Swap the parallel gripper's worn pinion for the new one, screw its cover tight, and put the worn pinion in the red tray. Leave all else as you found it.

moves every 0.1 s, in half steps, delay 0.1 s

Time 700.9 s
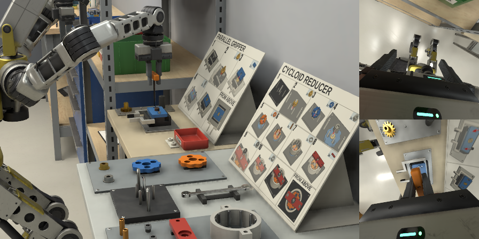C517 R480614724500600500594500534017e433571671 L396592803500600500539500408110e370571861

R500502497501468502500
R500502497501466502500
R500502500498468501500
R498502501497468500500
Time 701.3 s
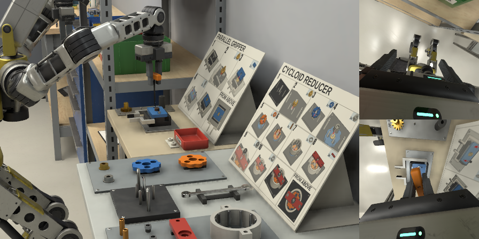C517 R480614724500600501581500558017e434573670 L396592803500600500539500408110e370571861

R501502502498468501500
R500502500500468500500
R500502500500470500500
R500502500500478500500
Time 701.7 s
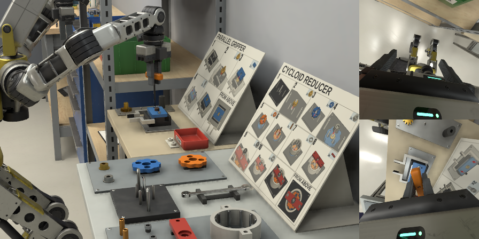C517 R480614724500600500567500574017e435574670 L396592803500600500539500408110e370571861

R500502500500486500500
hold
hold
R502502499501492502500
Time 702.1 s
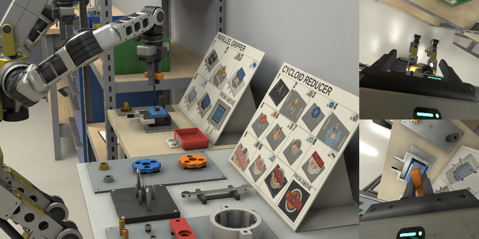C517 R480614724500600500558500582017e435574670 L396592803500600500539500408110e370571861

R500502500500482500500
R500502500500470500500e500498500
R500502500500454500500
R500502500500434500500
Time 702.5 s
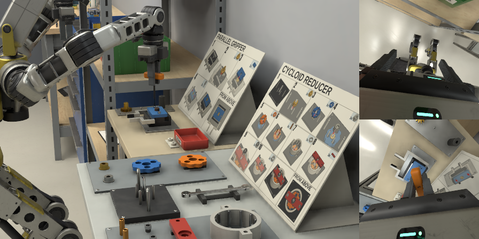C517 R480614724500600500541500591017e435575670 L396592803500600500539500408110e370571861

R500504500500420500500
R498504501500410500500
R498504501500404500500e504508499
R501504502500404503500
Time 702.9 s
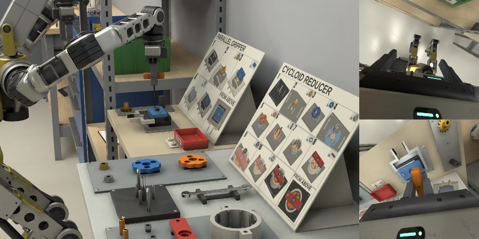C517 R480614724501600500480500598017e436577669 L396592803500600500539500408110e370571861

R501504502500402503500
R501504502501402502500
R500504500503402500500
R498504501502402499500e502508496
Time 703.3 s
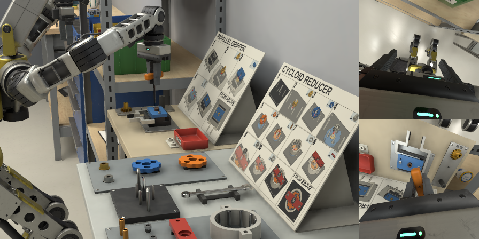C517 R480614724500600499424500566017e438579670 L396592803500600500539500408110e370571861

R498504501500402500500
R500504500501402502500
R500504500501402502500
R500504500501404502500e504506499
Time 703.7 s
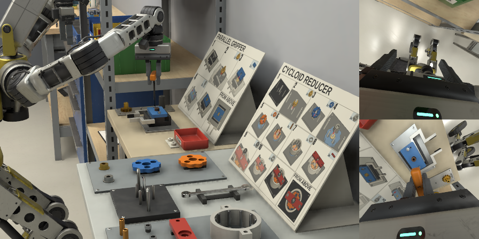C517 R480614724501600500400501496017e439581669 L396592803500600500539500408110e370571861

R500506500501404502500
R500506500501402502500
R500506503498402501500
R500506503498402501500e504506502
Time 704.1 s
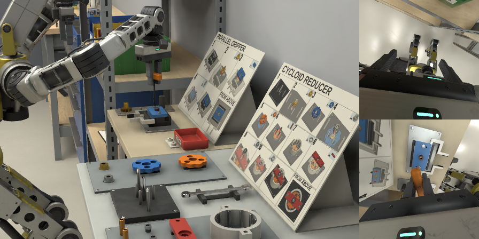C517 R480614724500600500436500423017e440583669 L396592803500600500539500408110e370571861

R500504500501402502500
R500504500501406502500
R500504500501414502500e497496500
R498504501500428500500
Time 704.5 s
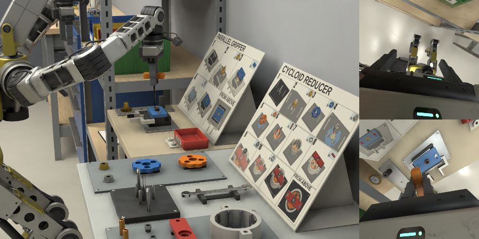C517 R480614724500600500503500400017e440584669 L396592803500600500539500408110e370571861

R498504501500444500500
R500504500500462503500
R501504502500476503500
hold
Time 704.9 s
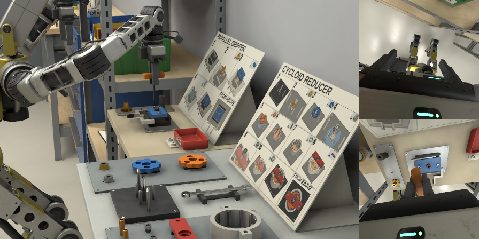C517 R480614724500600500539500408017e440584669 L396592803500600500539500408110e370571861

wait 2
R500502500
R500500500
R498498501500500500500
R498494501
R500492500
